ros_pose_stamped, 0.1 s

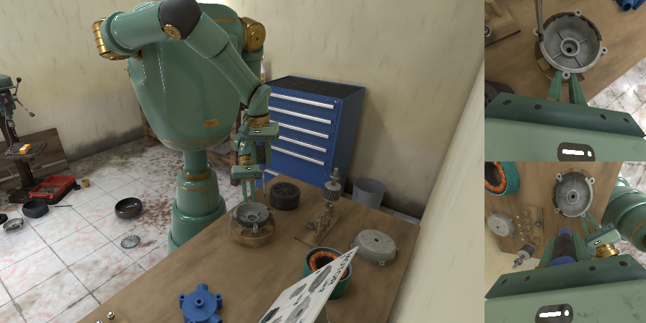R 359 62 257, 11 8 -99, -80 -59 -14, 29. L 312 50 84, 57 -30 -77, -47 -88 0, 15. Base. Camera 971 -456 676, -72 52 -47, 58 82 1
right_pose: {position: {x: 0.3585, y: 0.0624, z: 0.2574}, orientation: {x: -0.890, y: 0.450, z: -0.031, w: 0.061}}
right_gripper: {position: 0.0289}
left_pose: {position: {x: 0.3125, y: 0.0498, z: 0.0843}, orientation: {x: 0.912, y: -0.227, z: 0.331, w: 0.084}}
left_gripper: {position: 0.0151}
base: {forward: 0.0000, left: 0.0000, turn_left: 0.000}

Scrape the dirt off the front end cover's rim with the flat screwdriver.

right_pose: {position: {x: 0.3588, y: 0.0657, z: 0.2580}, orientation: {x: -0.852, y: 0.518, z: -0.036, w: 0.058}}
right_gripper: {position: 0.0189}
left_pose: {position: {x: 0.3122, y: 0.0498, z: 0.0846}, orientation: {x: 0.912, y: -0.228, z: 0.331, w: 0.083}}
left_gripper: {position: 0.0005}
